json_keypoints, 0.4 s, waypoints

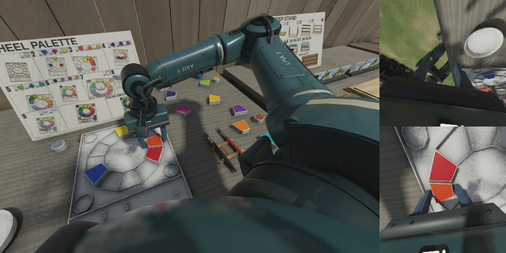R 389 -140 26, 0 0 -100, 28 96 0, 57. L 286 326 156, -32 -20 -93, 73 -68 -10, 58. Base. Head -39 46. Camera 92 -51 386, 54 -44 -72, -63 -78 0
{"right": {"points": [388.9, -140.1, 145.7, 378.3, -177.1, 25.6, 399.7, -103.0, 25.7]}, "left": {"points": [324.4, 350.4, 267.4, 314.6, 299.7, 152.3, 257.7, 352.7, 160.3]}, "base": [0.0, 0.0, 0.000], "head": [-0.681, 0.799]}

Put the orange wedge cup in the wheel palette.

{"right": {"points": [388.7, -141.0, 174.0, 378.1, -178.0, 53.9, 399.5, -103.8, 54.0]}, "base": [0.0, -0.1, 0.000], "head": [-0.679, 0.798]}
